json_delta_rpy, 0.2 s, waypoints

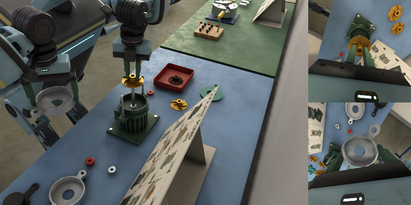R 315 -260 259, 0 0 -100, -76 -65 0, 99. L 414 -24 232, -1 0 -100, 93 36 -1, 22. Base. Camera 793 -614 707, -34 68 -65, 88 47 3

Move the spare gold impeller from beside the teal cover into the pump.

{"right": {"position": {"x": -0.2, "y": 0.1, "z": 0.6}, "grip": 0.81}, "left": {"position": {"x": 0.5, "y": -0.7, "z": -5.3}, "rotation": {"roll": -0.4, "pitch": -0.3, "yaw": 3.5}, "grip": 0.00}, "base": {"forward": 0.0, "left": -0.1, "turn_left": 0.0}}
